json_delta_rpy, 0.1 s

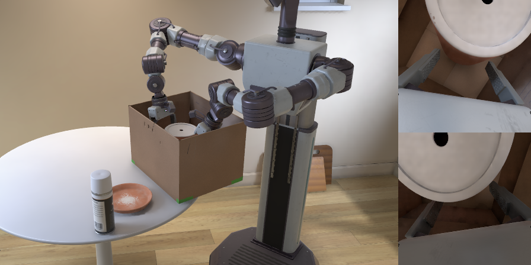R 261 -395 131, 1 24 -97, 100 -3 1, 104. L 267 -238 129, 1 -44 -90, -100 4 -3, 104. Camera 1520 605 905, -75 -50 -42, -56 83 3

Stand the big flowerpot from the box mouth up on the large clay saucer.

{"right": {"position": {"x": 0.3, "y": 1.9, "z": 0.1}, "rotation": {"roll": 0.5, "pitch": 0.0, "yaw": 0.0}}, "left": {"position": {"x": 0.0, "y": -1.8, "z": 0.0}, "rotation": {"roll": -0.4, "pitch": 0.1, "yaw": 0.0}}}
